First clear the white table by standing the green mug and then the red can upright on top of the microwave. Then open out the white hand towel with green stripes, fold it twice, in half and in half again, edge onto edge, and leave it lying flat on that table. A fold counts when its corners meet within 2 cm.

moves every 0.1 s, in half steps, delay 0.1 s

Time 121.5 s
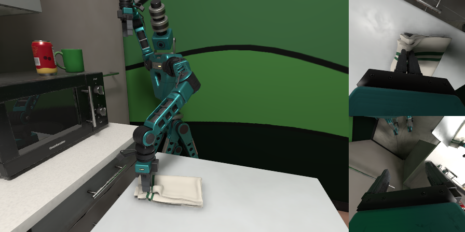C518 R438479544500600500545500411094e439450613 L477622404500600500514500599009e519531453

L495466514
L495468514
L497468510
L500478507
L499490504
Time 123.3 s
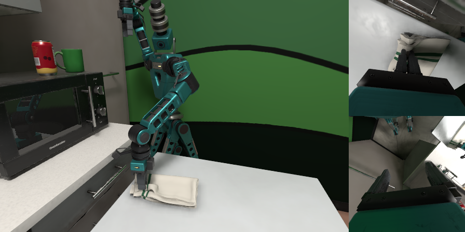C518 R438479544500600500545500411094e439450614 L472625406500600501514499599009e515533453

L500500500
hold
hold
hold
hold
L504474498498482499500
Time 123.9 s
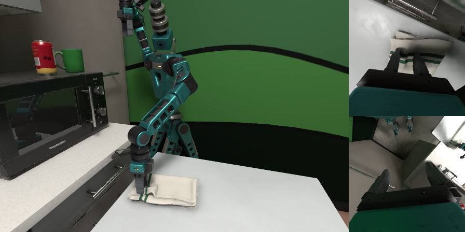C518 R438479544500600500545500411094e439450614 L472626406500600500514500599036e515533453

L508452496498462499486
L504460491500448500500
L498482486500440500500
L493498483500438500500
L492502484500436500500
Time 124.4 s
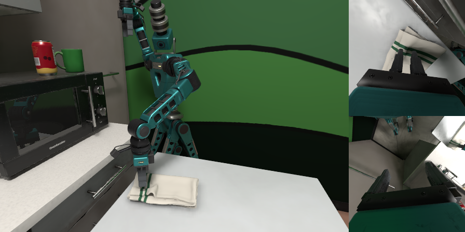C518 R438479544500600500545500411094e439450613 L473618404500600500478500598022e517530452

L492502484500436500500
L493504483500436500500
L493504483500436500500
L492504484498436499500e470504501
L492502484498434499500
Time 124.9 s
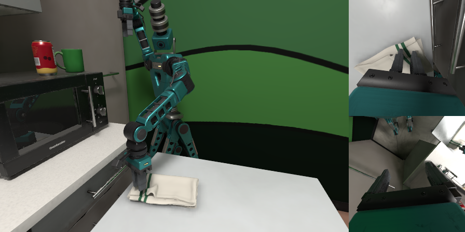C518 R438479544500600500545500411094e439450613 L471619399500600500426500567022e511533452

L492502484499436502500
L493506485500440500500
L495510486500446500500
L496520492500468500500
L499530494500488500500
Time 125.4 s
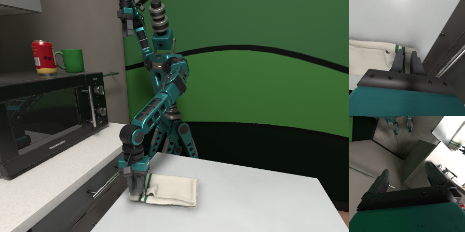C518 R438479544500600500545500411094e439450613 L469620395500600500401500515022e502536454

L500534497
L498532499
L499520504
L501508513
L504500518
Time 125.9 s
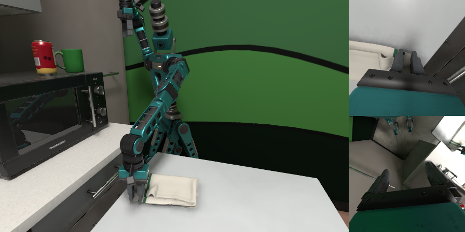C518 R438479544500600500545500411094e439450613 L468628395500600501400500509022e495544457

L503500520
L502500518
L501500516
L502500511
hold
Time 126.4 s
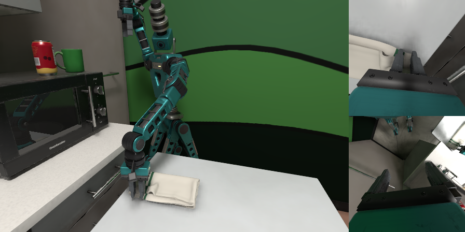C518 R438479544500600500545500411094e439450613 L469628400500600500400500509022e504538454

hold
hold
hold
L500506500
L499510502
L499508502
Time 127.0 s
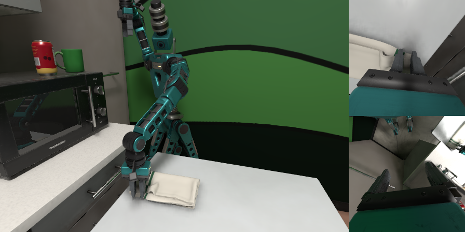C518 R438479544500600500545500411094e439450613 L469629400500600500400500509022e505538454

hold
hold
L500504500
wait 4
L500504500500500500490
hold
hold
L499504502500500500497
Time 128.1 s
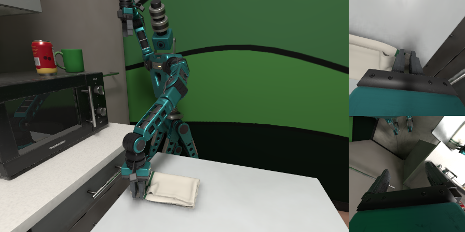C518 R438479544500600500545500411094e439450613 L469629400500600501400500509013e504539454

hold
hold
L502502501500500500495
L502502501500500500495
hold
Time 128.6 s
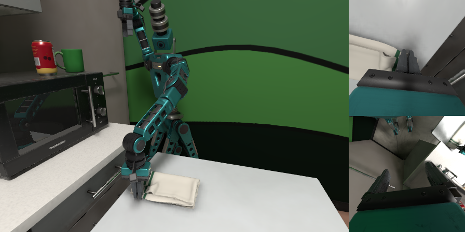C518 R438479544500600500545500411094e439450613 L469629400500600500400500509004e505539454

hold
L500502500
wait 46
L500496500
L500488500
L500486500
L500486500
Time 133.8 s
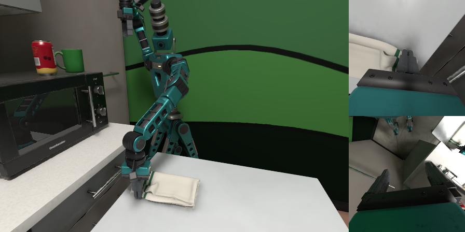C518 R438479544500600500545500411094e439450613 L469628400500600500400500509004e505538454

L500490500
hold
hold
hold
L500488510
L503478520
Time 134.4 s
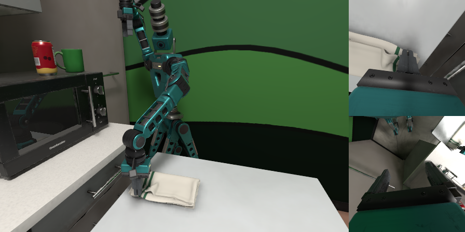C518 R438479544500600500545500411094e439450613 L469626401500600500400500509004e507536453

L507482525
L507492527
L506502526
L505510524
L505514524
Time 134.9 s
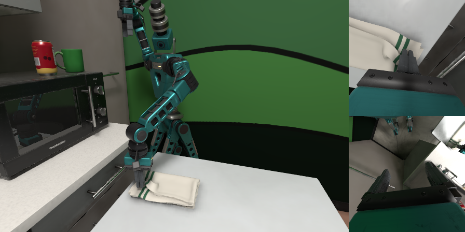C518 R438479544500600500545500411094e439450613 L471623407500600500400500509004e515531452

L505514521500498500520
L502508514
hold
hold
hold
